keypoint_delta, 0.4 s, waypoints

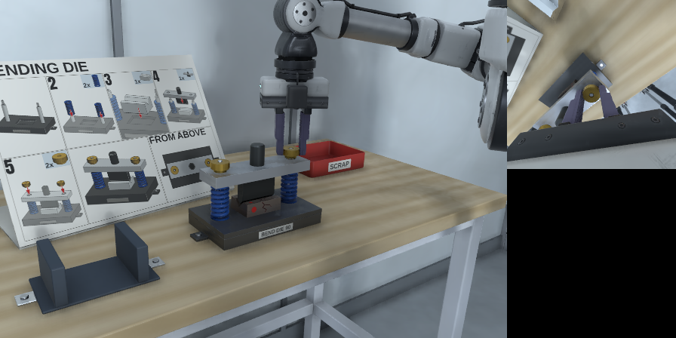R 71 213 788, 0 100 0, 100 0 6, 28. Base. Camera 1061, 1 31 95, 100 -2 0

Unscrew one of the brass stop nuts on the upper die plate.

R500501501528499473473499527 B500500500
